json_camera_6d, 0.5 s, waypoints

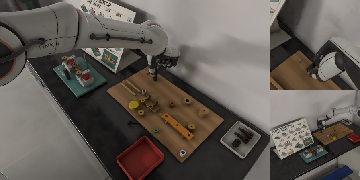R 98 -91 823, -4 62 78, 57 -63 53, 16, tips 21 40 177, 22 93 179, 9 62 105, -14 57 93, -30 56 84. Base. Camera 606, -1 -69 -73
{"arm": {"position": [0.098, -0.091, 0.823], "rotation": [-0.824, -0.460, 0.330, 0.565, -0.631, 0.532], "gripper": 0.016, "thumb": [0.021, 0.040, 0.177], "index": [0.022, 0.093, 0.179], "middle": [0.009, 0.062, 0.105], "ring": [-0.014, 0.057, 0.093], "little": [-0.030, 0.056, 0.084]}, "base": [0.000, 0.000, 0.000]}

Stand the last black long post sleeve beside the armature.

{"arm": {"position": [0.098, -0.088, 0.825], "rotation": [-0.824, -0.460, 0.331, 0.566, -0.633, 0.529], "gripper": 0.010, "thumb": [0.021, 0.045, 0.177], "index": [0.022, 0.087, 0.179], "middle": [0.009, 0.062, 0.105], "ring": [-0.014, 0.056, 0.094], "little": [-0.031, 0.056, 0.085]}, "base": [0.000, 0.000, 0.000]}
